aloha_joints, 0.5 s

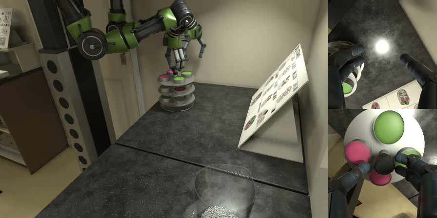R joints -38 13 95 42 -114 89, 386 106 1047, 0 0 -100, 82 -58 0, 41, tips 0 -30 145, 12 29 146, -12 29 146. L joints 6 -14 125 -24 -78 -143, 410 300 1045, 0 0 -100, 71 70 0, 60, tips 0 39 145, 12 -38 146, -12 -38 147. Torso joints 816. Base. Camera 771 -762 1353, -41 78 -48, 90 43 -7
[0.101, -0.246, 2.174, -0.425, -1.365, -2.497, 0.48, 0.000, 0.039, 0.145, 0.012, -0.038, 0.146, -0.012, -0.038, 0.147, -0.667, 0.231, 1.654, 0.741, -1.990, 1.560, 0.33, 0.000, -0.030, 0.145, 0.012, 0.029, 0.146, -0.012, 0.029, 0.146, 0.816, 0.000, 0.000, 0.000]

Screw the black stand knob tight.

[0.101, -0.246, 2.174, -0.425, -1.365, -2.497, 0.48, 0.000, 0.039, 0.145, 0.012, -0.038, 0.146, -0.012, -0.039, 0.147, -0.665, 0.233, 1.652, 0.741, -1.993, 1.561, 0.22, 0.000, -0.023, 0.145, 0.012, 0.022, 0.146, -0.012, 0.022, 0.146, 0.816, 0.000, 0.000, 0.000]
